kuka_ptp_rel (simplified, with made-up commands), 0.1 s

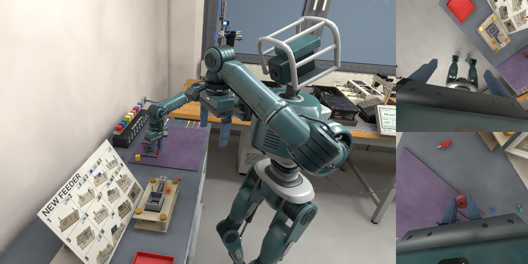R joints 63 69 -69 101 -100 87 -84, 436 -376 128, 0 0 -100, 91 41 0, 23. L joints 119 27 -77 88 -63 115 -109, 403 104 477, 0 0 -100, 0 -100 0, 110. Torso joints 453. Base. Camera 721 656 824, -39 -79 -48, -91 41 5

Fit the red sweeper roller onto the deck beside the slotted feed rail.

R: PTP_REL {A1 1.34, A2 -2.96, A3 0.12, A4 -0.03, A5 -0.27, A6 1.97, A7 -0.58}
R: GRIP(0.0)
